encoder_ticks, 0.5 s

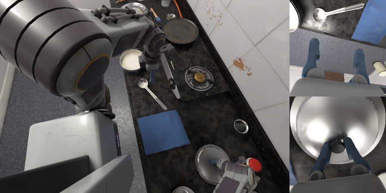R joints 86 -6 21 31 35 -50 -53, 523 -156 41, 0 0 -100, 50 -86 0, 23. L joints 170 -16 -42 133 -28 -46 -20, 261 327 312, 0 0 -100, 0 -100 0, 72. Torso joints 573. Base. Camera 173 54 740, 8 35 -93, 97 -23 0
3029,1978,2289,2400,2444,1480,1440,23,3977,1863,1567,3563,1728,1521,1819,72,573,0,0,2048

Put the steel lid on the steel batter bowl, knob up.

3034,1979,2292,2405,2447,1481,1438,0,3977,1863,1567,3563,1728,1521,1819,72,573,0,0,2048
